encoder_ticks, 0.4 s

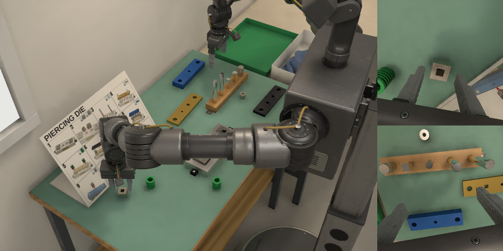R joints 98 44 -101 96 -84 5 142, 535 -342 1040, 0 0 -100, 0 100 0, 110. L joints 89 27 -120 69 -60 9 70, 607 312 895, 1 0 -100, 90 43 0, 48. Torso joints 826. Base. Camera -41 1043 2119, 33 -63 -70, -89 -45 -2
3166,2546,897,3144,1093,2109,3667,110,3056,2360,685,2832,1360,2152,2840,48,826,0,0,2048

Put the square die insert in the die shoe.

3166,2547,897,3145,1093,2109,3667,110,3032,2352,684,2811,1374,2147,2833,48,826,0,0,2048
